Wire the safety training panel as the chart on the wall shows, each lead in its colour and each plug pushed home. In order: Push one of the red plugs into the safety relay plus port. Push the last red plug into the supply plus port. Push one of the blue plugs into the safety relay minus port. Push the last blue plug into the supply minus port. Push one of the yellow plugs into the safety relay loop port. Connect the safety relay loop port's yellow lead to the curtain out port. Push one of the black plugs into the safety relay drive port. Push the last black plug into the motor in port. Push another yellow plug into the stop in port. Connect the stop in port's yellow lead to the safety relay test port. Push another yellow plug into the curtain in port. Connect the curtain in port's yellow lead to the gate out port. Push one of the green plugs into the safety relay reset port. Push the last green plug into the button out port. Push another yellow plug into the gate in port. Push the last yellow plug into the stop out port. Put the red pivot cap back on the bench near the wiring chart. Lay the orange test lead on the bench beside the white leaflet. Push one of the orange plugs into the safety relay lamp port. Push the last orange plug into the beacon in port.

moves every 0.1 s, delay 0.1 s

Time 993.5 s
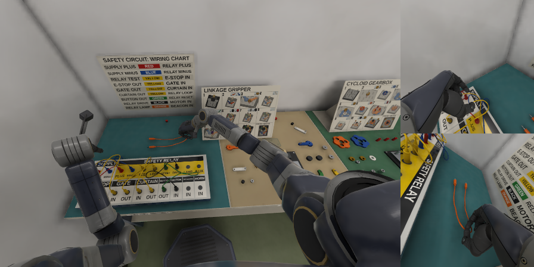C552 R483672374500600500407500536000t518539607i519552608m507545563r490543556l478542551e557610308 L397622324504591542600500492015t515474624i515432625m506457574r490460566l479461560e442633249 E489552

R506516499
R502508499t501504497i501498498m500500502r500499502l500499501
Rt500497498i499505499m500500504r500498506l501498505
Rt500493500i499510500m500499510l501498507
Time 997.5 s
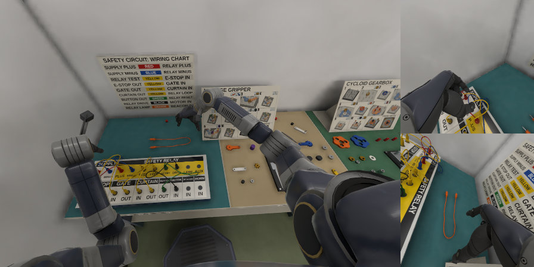C552 R485642374500600500407500536096t515490623i523600626m506605625r490541566l478539559e565601313 L397622324505591542599501487014t515474624i515432625m506457574r490460566l479461560e442633249 E489552

Rt500512500m500489500 L505500505497517503500t500494499i500505499m500500499r500500499
Rt500512500i501494499m500489500 L507501507497517503500t499502500i499499500m500500501r500500501l500500501
Rt500514500i501491500m500488500 L509503510497517503500t500502500
Rt500513500i500490500m500488500 L511504513497517503500i500498501
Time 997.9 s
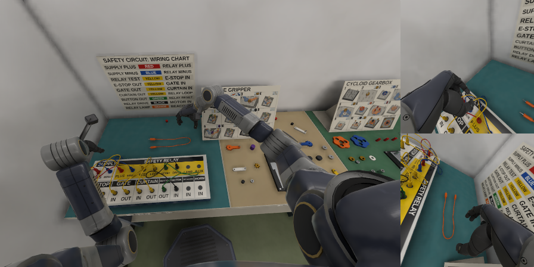C552 R485640374500600500407500536065t515510625i523591626m506588626r490541566l478539559e565600314 L399623327511593535592504461007t515469624i515437625m507457574r490460565l478461559e441633249 E489552

Rt500510500i500489500m500488500 L513504514498516503500
Rt500508500i500489500m500487500 L515504516498516503500
R501499499t500502500i500488500m500492500 L516505517497517503500
Rt500503500i500494500m500494500 L517506519497517503500
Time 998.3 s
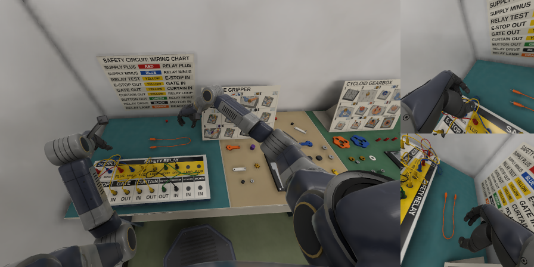C552 R485640374500600500407500536036t515524625i524577626m506573626r490541566l479539559e565600314 L405625333514595527579506439012t515472624i515434626m507456574r490460566l478461560e440632250 E489552

Rt500502500i500493500 L518508521497517503500
Rt500504499i500497499m500497499 L519509521497517503500
Rt500501500i500497500m501499500 L520509521498517503500
Ri500499500 L519510521498516502500
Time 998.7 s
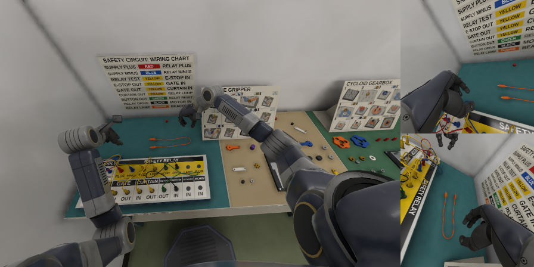C552 R485640374500600500407500536024t515528624i524567625m506566625r490541566l479539559e565600314 L414630344516597517557505418012t515472624i515434626m507456574r490460566l478461560e438631256 E489552

L519512520497516502500
L518513519497517503500
L517515519498517503500
L516518517498517503500
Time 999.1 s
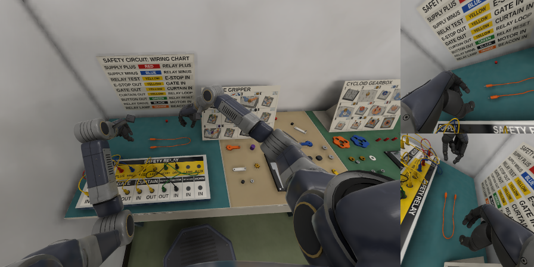C552 R485640374500600500407500536025t515527625i524567626m507566626r490541566l479539559e565600314 L421635352515598509537503407012t515472624i515434626m507456574r490460566l478461560e437629260 E489552

L514521515498516503500
L513527514498512502500
L512533512499509501500
L509538508500505501500
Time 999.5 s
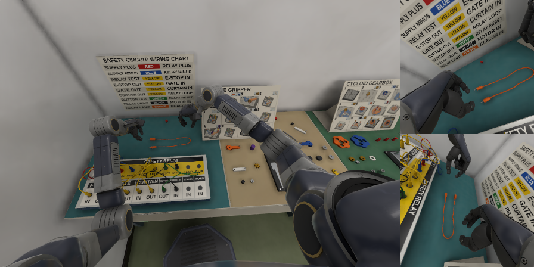C552 R485640374500600500407500536025t515527625i524567626m507566626r490541566l478539559e565600314 L428645359513599502514500401012t515472624i515434626m507456574r490460566l478461560e436627263 E489552

L506541505
L504537502
L501530500
L500522499
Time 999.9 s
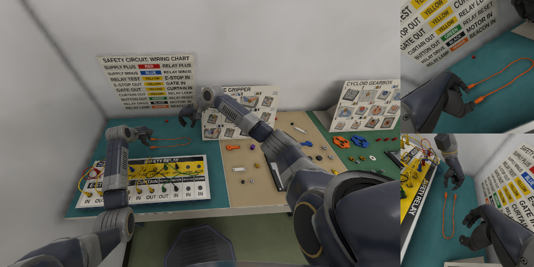C552 R485640374500600500407500536025t515527625i524567626m507566626r490541566l479539559e565600314 L431664362512599500509499400012t515472624i515434626m507456574r490460566l478461560e438629260 E489552

L500515498
L500508499
L500502499
hold
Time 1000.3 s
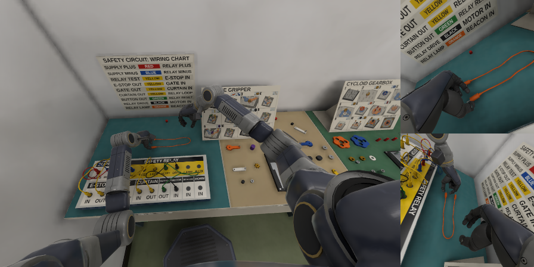C552 R485640374500600500407500536025t515527625i524567626m507566626r490541566l478539559e565600314 L431670362512599501509500400012t515472624i515434626m507456574r490460566l478461560e438629260 E489552

hold
L500506499
L499512500
L500512500
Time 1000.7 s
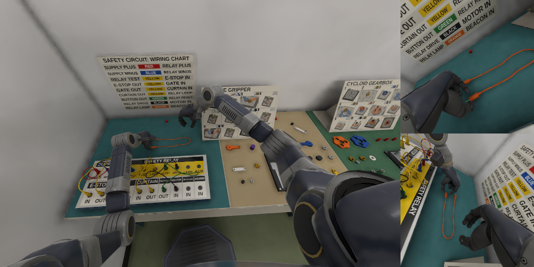C552 R485640374500600500407500536025t515527625i524567626m507566626r490541566l478539559e565600314 L430673363512599501509500400012t515472624i515434626m507456574r490460566l478461560e438629259 E489552

L500508499t500497501i500505500
L500505498t500496501i500506500
R500499499499501501500 Lt500495500i500506500
R499499499497506504500 Lt500494500i501507500
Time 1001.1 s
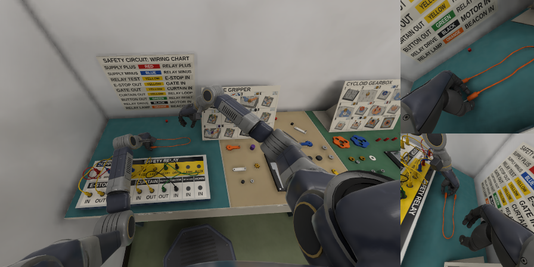C552 R485640374500600500407500536025t515527625i524567626m507566626r490541566l478539559e565600314 L430674363512599502509500400007t515470625i515439626m507456574r490460566l478461560e438629259 E489552

R497499498496512506500 L500504499t500494500i501506500
R494499497495514507500 Lt500494500i501507500
R491497494494514508500 Lt500496499i501504499l501500499
R487496492494514508500 Lt500492497i501508497m500500498r500500498l501500498
